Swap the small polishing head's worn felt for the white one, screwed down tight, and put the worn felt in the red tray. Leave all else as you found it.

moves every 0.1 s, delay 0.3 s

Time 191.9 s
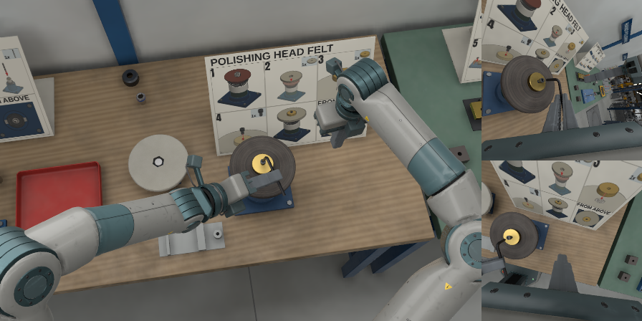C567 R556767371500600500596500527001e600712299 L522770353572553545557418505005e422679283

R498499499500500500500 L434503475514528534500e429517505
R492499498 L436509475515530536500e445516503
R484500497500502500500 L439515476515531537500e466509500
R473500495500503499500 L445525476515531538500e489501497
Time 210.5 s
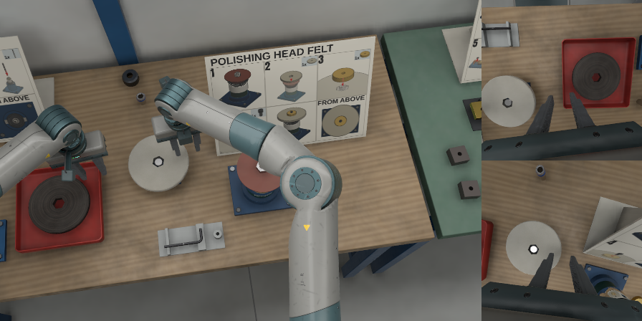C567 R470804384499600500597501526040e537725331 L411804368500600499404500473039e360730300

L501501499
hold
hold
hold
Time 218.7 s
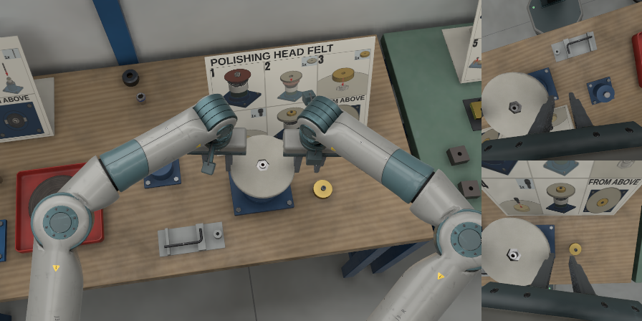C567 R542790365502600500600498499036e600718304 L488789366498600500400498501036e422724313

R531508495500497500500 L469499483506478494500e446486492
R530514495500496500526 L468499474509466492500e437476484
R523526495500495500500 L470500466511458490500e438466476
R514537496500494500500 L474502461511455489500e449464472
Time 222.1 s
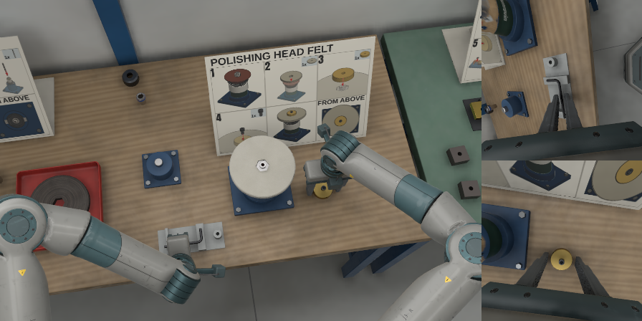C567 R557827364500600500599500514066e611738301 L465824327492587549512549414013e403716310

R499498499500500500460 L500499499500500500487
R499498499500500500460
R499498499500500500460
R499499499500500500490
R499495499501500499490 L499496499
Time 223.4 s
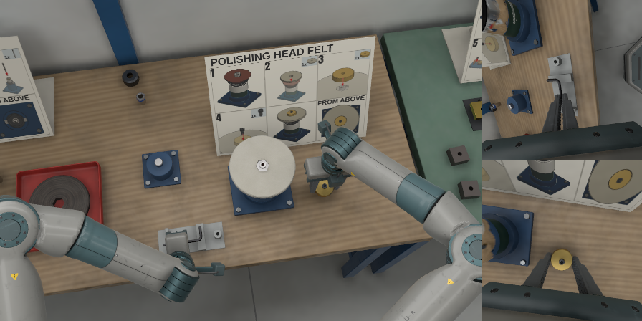C567 R557821364500600500599500514052e611736300 L465818327492587549512549414005e402712308

hold
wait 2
R499488499 L501492499498496495500
R499476499500501500500 L503484500494492489500
R499460499 L505474502490487481500
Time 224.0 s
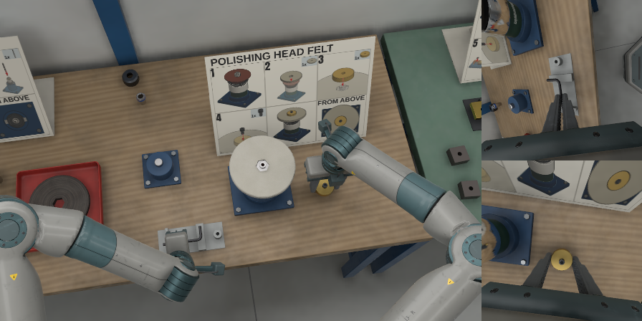C567 R557821364500600500599500514052e611735300 L465818327492587549512549414005e402711307

R498448499500502500500e497481496 L508466503487484476500
R498440498e495475495 L510458505485481472500
R498437499500502500500 L512452507484480470500
R494436499 L513449509483479469500e447512484
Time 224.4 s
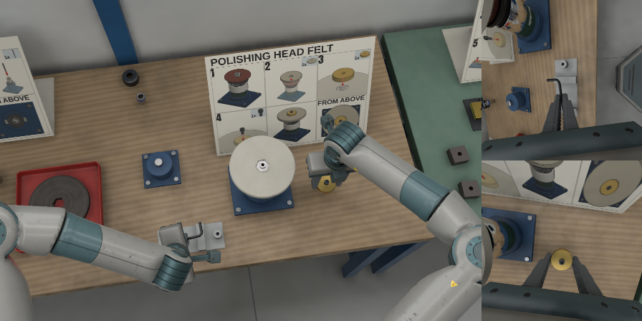C567 R557812364500600500599500513052e611733299 L467812327500591541527540412005e394711306

R487439499500502500500 L514447511483478468500e453515485
R475446500500502500500 L515448514482477467500e458520488
R463456500500503500500 L515450516482477467500e463525491
R451471501 L516454518481477466500e467528493
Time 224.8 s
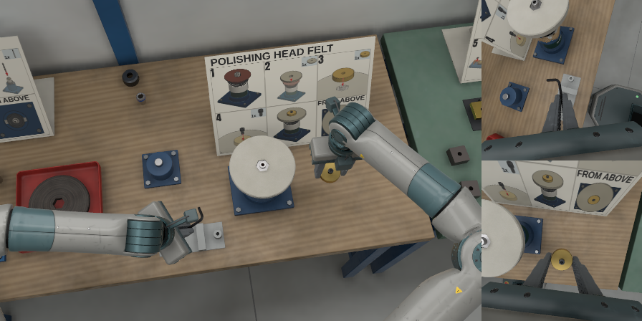C567 R556791364500600500599500511052e610725297 L471796330525593526557508418005e374713300

R442484502500502500500 L516458519482477466500e471530495
R438495502500502500500 L516463520482476466500
R437500502500502500500 L516467521482477467500
R442504501e460492524 L514474521483479469500
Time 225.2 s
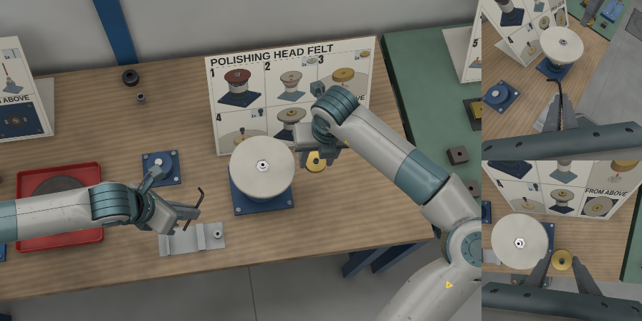C567 R543778364500600500600500508052e602716300 L477780336554582518572466440005e361720296

R451507500500501500500e465495520 L512480519485481473500
R465510500e475499515 L509486515489485479500
R479511499500501501500e485503511 L507490510493489485500
R490508499 L505495505496494491500
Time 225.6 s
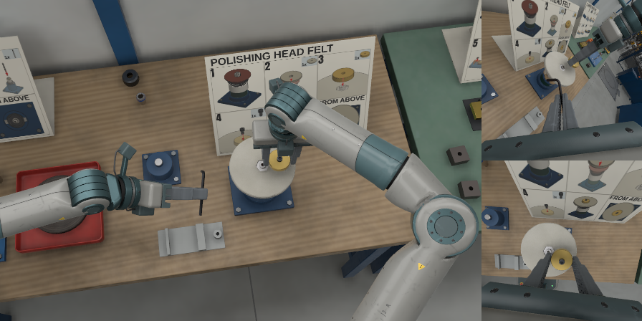C567 R522778365500600500600500506052e588712309 L482769344577561520564429470005e354729295

hold
L501499500
hold
hold
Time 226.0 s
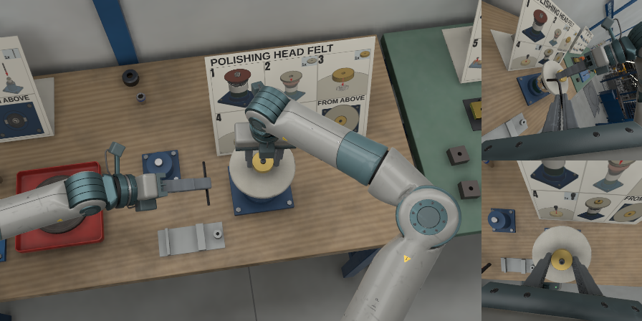C567 R515782366500600500600500505052e582711312 L484766347583549525554417484005e351733294

hold
R501499499
R501501499501500499500
R501502499
R500503498
R500504498500500500500
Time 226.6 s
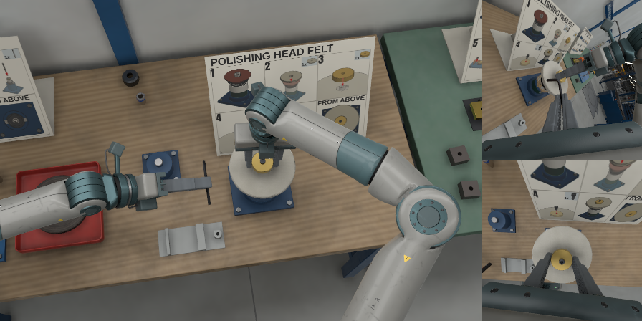C567 R515782366499600500600501505052e582712313 L484766348584549525553417485005e351734295

R500504499
R500504499
R500503499
hold
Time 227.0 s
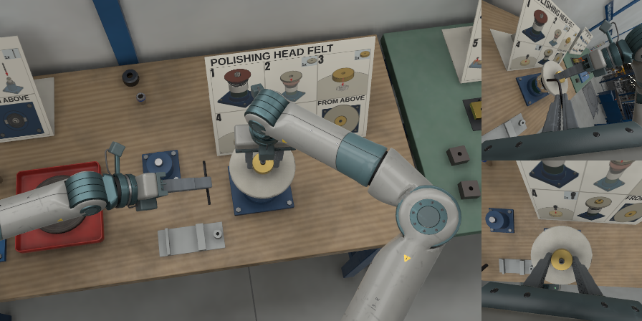C567 R515784366500600500600500505052e582712313 L484766348584549525553417485005e351734295

hold
hold
R499500499500500500510
R499500499500500500508
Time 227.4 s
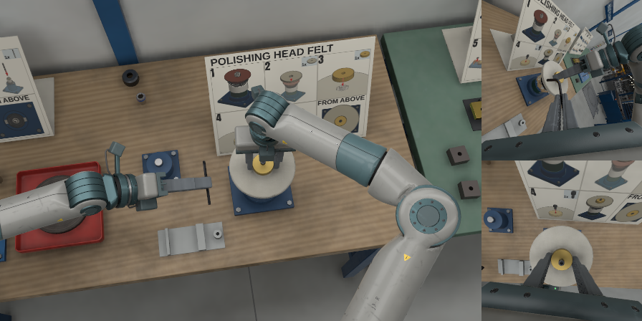C567 R515786366500600500600500505052e583713313 L484766348584549525553417485005e351734295

hold
R500499499
R500496498500495500500
R500490498500486500500
R500486498500479500500
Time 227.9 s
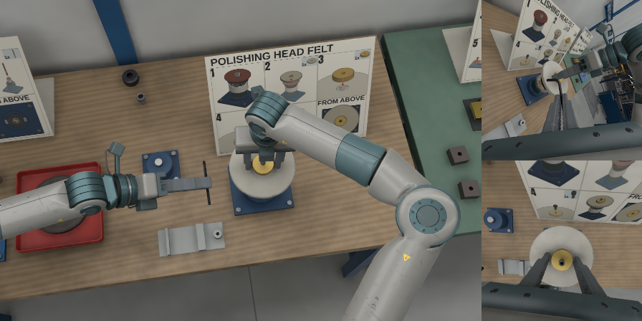C567 R515786366500600500600500505060e583713313 L484766348584549525553417485005e351734295

R500485499500477500500
R500488499500481500500
hold
R500496499500496500460
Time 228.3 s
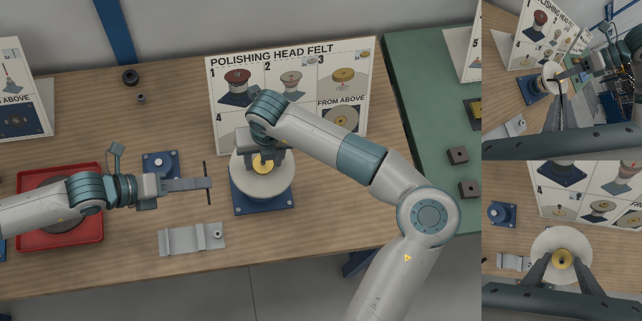C567 R515783366500600500598500518060e583713313 L484766348584549525553417485005e351734295

R500498499500499500460
R500499499500500500460
R499499498500500500481
R500499499e497498500
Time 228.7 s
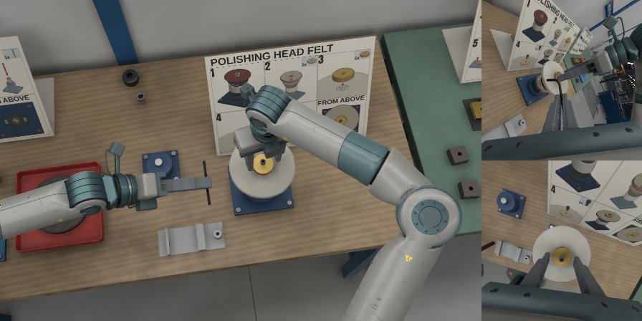C567 R515781366500600500594500534043e583714313 L484766348584549525553417485005e351734295

hold
R500499499500512500500
R500499499500535499500
R500499499500555499500e493488497
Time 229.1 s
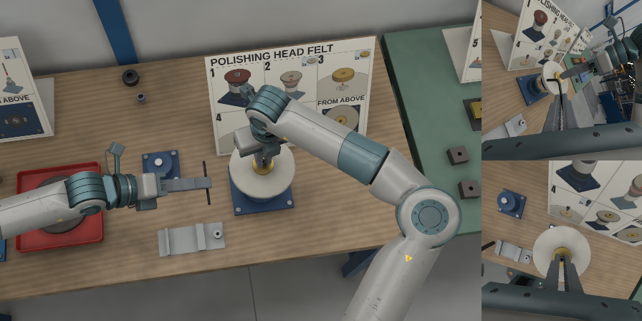C567 R515780366500600500594500534011e583713313 L484766348584549525553417485005e351734295

R500499499500565500500
R500499499501568500500e492484495
R500499499500570500500
R500499499500570500500e489482495
